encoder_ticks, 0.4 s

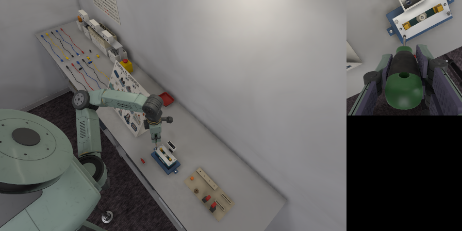R joints -62 108 59 122 58 105 -35, 560 -30 224, 0 1 -100, -57 -82 -1, 30. Torso joints 613. Base. Camera 232 -424 1094, 45 39 -81, 68 -73 3
1348,3279,2720,3434,2703,3240,1651,30,613,0,0,2048

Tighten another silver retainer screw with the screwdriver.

1353,3271,2722,3435,2708,3244,2247,0,611,0,0,2048
